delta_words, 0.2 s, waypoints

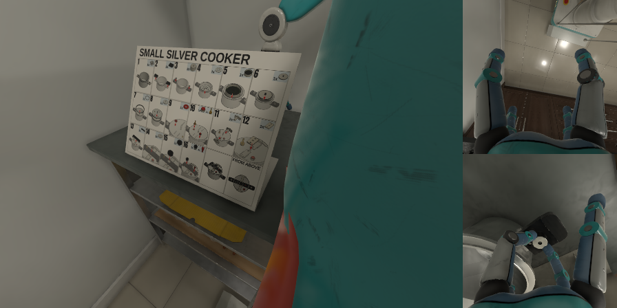R 110 197 525, 0 100 0, -31 0 -95, 17, tips 0 -16 123, 88 0 116, 0 15 122, -89 0 114. L -342 125 -232, 0 100 0, 87 0 50, 126, tips 0 73 123, 73 0 123, 0 -73 123, -73 0 123. Base. Head -60 38. Camera 291, 0 62 79, 100 0 0

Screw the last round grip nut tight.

R right 1 cw 19 close 15t500511494i498500501m500485492r505500503 L right 0 B500500500 E501500
